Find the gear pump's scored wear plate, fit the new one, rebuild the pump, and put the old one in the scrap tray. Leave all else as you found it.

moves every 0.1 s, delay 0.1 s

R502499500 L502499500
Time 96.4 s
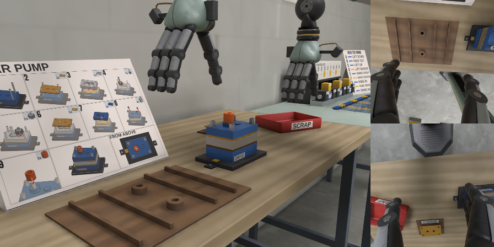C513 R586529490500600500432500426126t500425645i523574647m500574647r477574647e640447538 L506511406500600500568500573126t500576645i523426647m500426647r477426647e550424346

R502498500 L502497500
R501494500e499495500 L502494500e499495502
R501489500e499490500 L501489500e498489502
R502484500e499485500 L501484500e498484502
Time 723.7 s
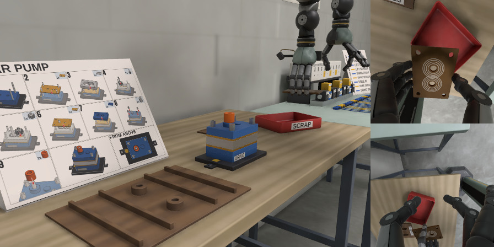C513 R650515582500600499575500434046t500468645i523602629m500531647r477602629e714414603 L606533548500600500558500582078t500549645i523454646m500454646r477454646e567425496

L492506515500517501500
L493506515500518500500
L493505515500517500500
R500499498 L494504514501516500500
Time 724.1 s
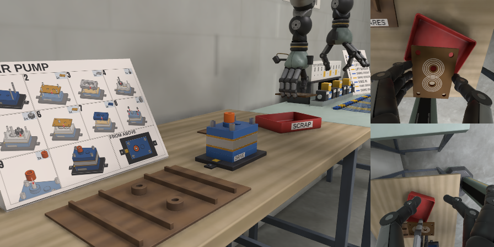C513 R650515582500600499575500434046t500468645i523602629m500531647r477602629e714414603 L603536556500600500578500563078t500549645i523454646m500454646r477454646e573425500

L494504512501514500500
L494507509500512500500
L497514507500510500500
L497522505501507500500e509525505
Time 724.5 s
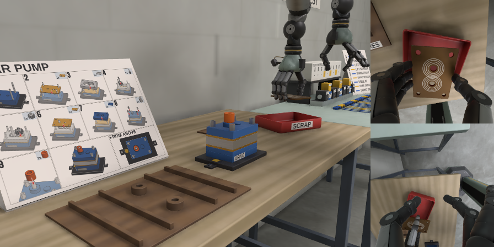C513 R650515582500600499575500434046t500468645i523602629m500531647r477602629e714414603 L600540561500600500589500546078t500549645i523454646m500454646r477454646e578428503

L499529502501504500500e507536502
L499533498e508535500
L500531498500501500500e511533500
L500524500e512528500
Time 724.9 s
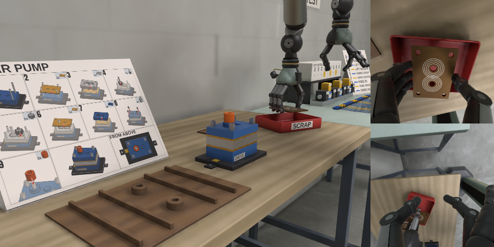C513 R650515582500600499575500434046t500468645i523602629m500531647r477602629e714414603 L599554562500600500591500541078t500549645i523454646m500454646r477454646e581442503

L501518499
L501513498
L500508498
L500505498
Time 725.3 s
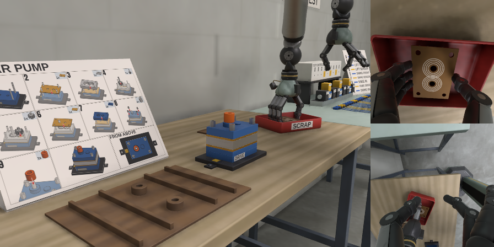C513 R650515582500600499575500434046t500468645i523602629m500531647r477602629e714414603 L599562563500600500592500540078t500549645i523454646m500454646r477454646e584449503

L501502498
L500500499
L500498499
hold
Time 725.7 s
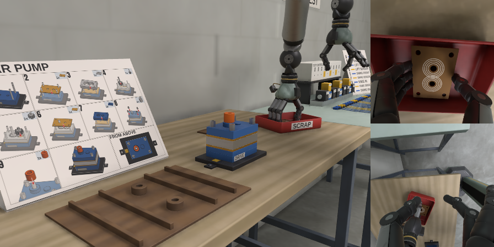C513 R650515582500600499575500434046t500468645i523602629m500531647r477602629e714414603 L599564563500600500591500540078t500549645i523454646m500454646r477454646e585449503

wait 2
L500499498t500483499i500509500m500510500r500510500
Lt500499500i500500501m500500501r500500501
Lt500501500i500499500m500499500r500499500
hold
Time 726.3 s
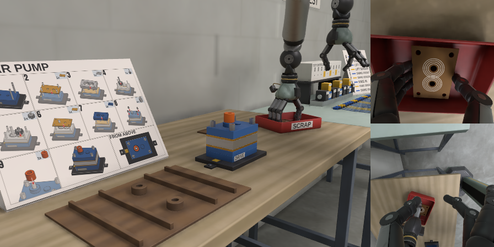C513 R650515582500600499575500434046t500468645i523602629m500531647r477602629e714414603 L600564563500600500592500540081t500551645i523453647m500453647r477453647e585449503

Li500499500m500499500r500499500
Lt500501500i500498500m500498500r500498500
Lt500505500i500494500m500494500r500494500
Lt500507500i500489500m500490500r500492500
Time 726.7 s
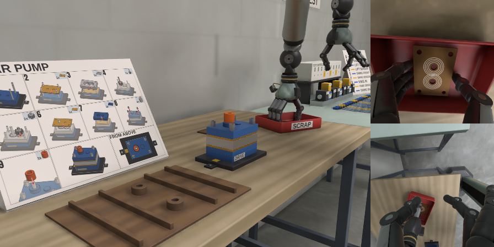C513 R650515582500600499575500434046t500468645i523602629m500531647r477602629e714414603 L599564563500600500592500540082t500551645i523452647m500452647r477452647e585449503

Lt500508500i500489500m500490500r500491500
Li500494500m500494500
Lt500503500i500499500m500498500
hold
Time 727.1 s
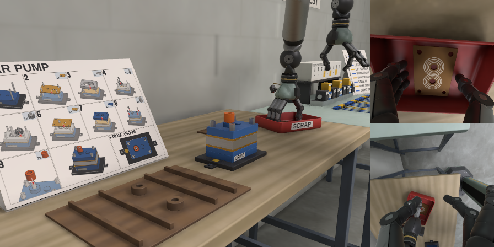C513 R650515582500600499575500434046t500468645i523602629m500531647r477602629e714414603 L599564563500600500592500540099t500559645i523441647m500442647r477443647e585450503

hold
hold
L500495499
L501489499
L500480499
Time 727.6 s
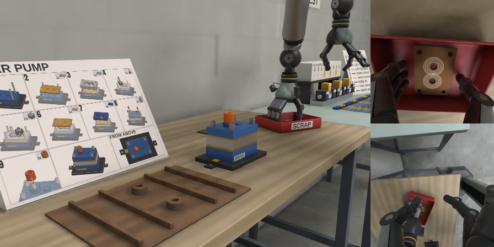C513 R650515582500600499575500434046t500468645i523602629m500531647r477602629e714414603 L600562563500600500592500540100t500559645i523442647m500442647r477442647e584448503

L500472497
L500464497
L501457498
L500457499
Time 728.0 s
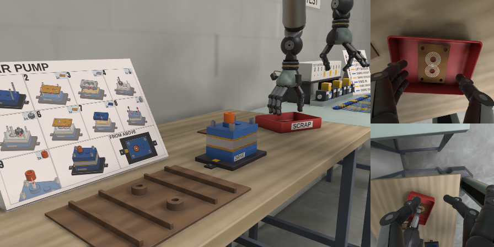C513 R650515582500600499575500434046t500468645i523602629m500531647r477602629e714414603 L600547563500600501591500540100t500559645i523442647m500442647r477442647e578438502

L499461499
L499467498
L500471499
L500478499
